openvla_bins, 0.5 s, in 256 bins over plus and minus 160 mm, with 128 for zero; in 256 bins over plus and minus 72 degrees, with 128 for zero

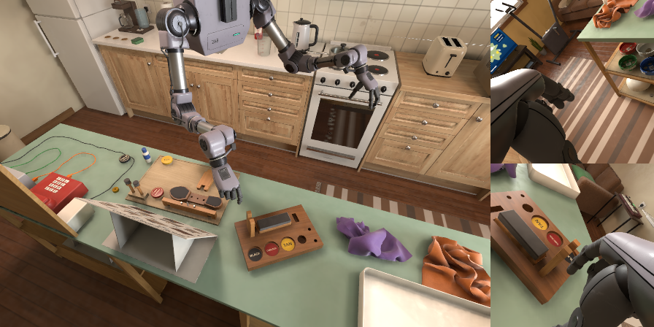R -53 121 900, -1 72 70, 53 59 -60, 46, tips 15 5 124, 24 88 126, 5 44 74, -11 41 66, -27 38 59. L 578 -309 1171, 1 69 72, -67 -53 52, 96, tips 15 12 123, 26 -105 124, 5 -106 125, -16 -106 122, -40 -102 103. Base. Camera 892, -1 -69 -72

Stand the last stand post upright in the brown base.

70 88 185 130 97 94 122 128 128 128 128 128 128 128 128 128 128 128 128 128 128 128 128 128 128 128 128 128 255 128 128 128 128 128 128 128 128 128 128 128 128 128 128 128 128 128 128
